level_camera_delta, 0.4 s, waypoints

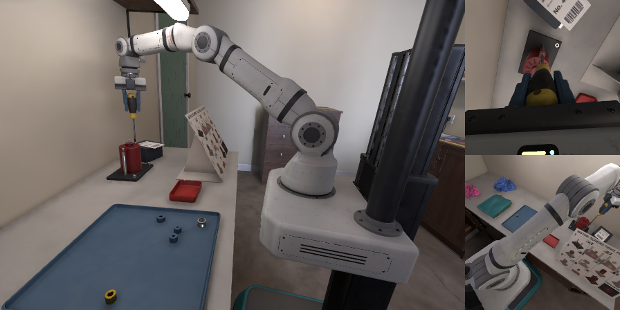R -403 120 901, -1 100 0, 93 1 38, 33. Base. Camera 1164, 2 31 95, 100 -6 0

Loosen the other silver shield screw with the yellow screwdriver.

R499505499501448499491 B500500500
